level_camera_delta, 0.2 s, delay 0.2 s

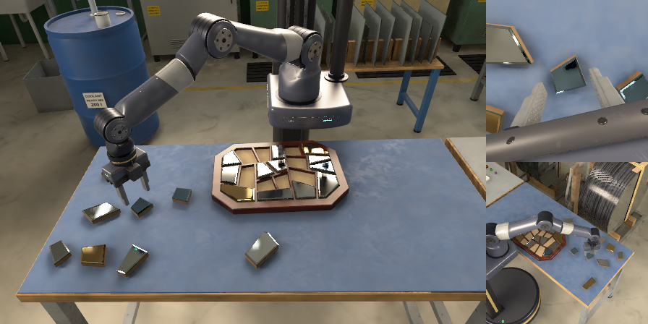R -331 666 707, 0 100 1, 64 0 77, 60. Base. Camera 722, -3 63 78, 100 5 0

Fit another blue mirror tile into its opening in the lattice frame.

R496504498500501500500 B500500500
